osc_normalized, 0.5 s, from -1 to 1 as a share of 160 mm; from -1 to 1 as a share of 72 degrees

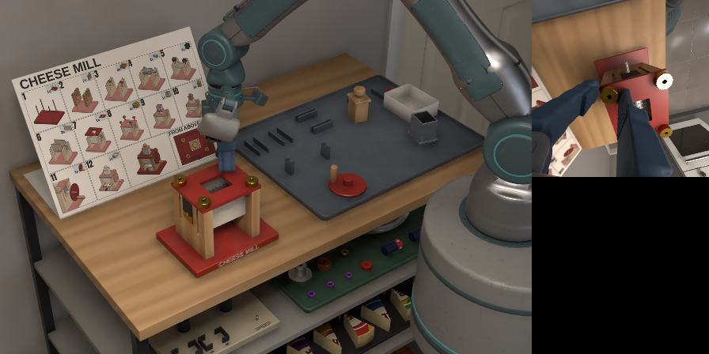R 463 333 154, -9 6 -99, -88 45 11, 34. Base. Camera -759 1073 1165, 67 -46 -59, -56 -83 1

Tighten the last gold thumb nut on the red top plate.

[0.004, -0.073, -0.005, -0.004, 0.002, 0.580, 0.23, 0.000, 0.000, 0.000]
